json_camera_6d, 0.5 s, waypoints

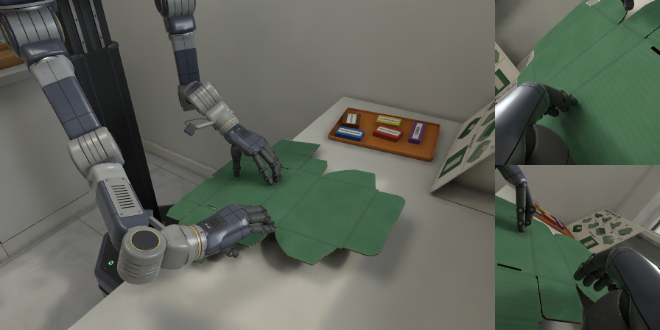R 0 145 708, 49 47 73, 65 -76 6, 70, tips 15 4 125, 21 89 126, 4 90 126, -12 90 122, -27 92 108. L 16 30 909, 21 86 46, -78 -13 61, 96, tips 14 12 123, 21 -105 125, 4 -107 125, -13 -107 122, -28 -104 102. Base. Camera 565, -4 -82 -57
{"right": {"position": [0.000, 0.145, 0.708], "rotation": [-0.589, -0.444, 0.676, 0.646, -0.761, 0.063], "gripper": 0.070, "thumb": [0.015, 0.004, 0.125], "index": [0.021, 0.089, 0.126], "middle": [0.004, 0.090, 0.126], "ring": [-0.012, 0.090, 0.122], "little": [-0.027, 0.092, 0.108]}, "left": {"position": [0.016, 0.030, 0.909], "rotation": [-0.583, 0.488, -0.650, -0.784, -0.126, 0.608], "gripper": 0.096, "thumb": [0.014, 0.012, 0.123], "index": [0.021, -0.105, 0.125], "middle": [0.004, -0.107, 0.125], "ring": [-0.013, -0.107, 0.122], "little": [-0.028, -0.104, 0.102]}, "base": [0.000, 0.000, 0.000]}

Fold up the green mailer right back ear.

{"right": {"position": [0.015, 0.133, 0.726], "rotation": [-0.590, -0.443, 0.675, 0.646, -0.761, 0.064], "gripper": 0.070, "thumb": [0.015, 0.004, 0.125], "index": [0.021, 0.089, 0.126], "middle": [0.004, 0.090, 0.125], "ring": [-0.012, 0.090, 0.122], "little": [-0.027, 0.092, 0.108]}, "left": {"position": [0.017, 0.032, 0.911], "rotation": [-0.583, 0.485, -0.652, -0.781, -0.115, 0.614], "gripper": 0.096, "thumb": [0.016, 0.012, 0.123], "index": [0.021, -0.106, 0.124], "middle": [0.004, -0.106, 0.125], "ring": [-0.013, -0.107, 0.122], "little": [-0.028, -0.104, 0.102]}, "base": [0.000, 0.000, 0.000]}
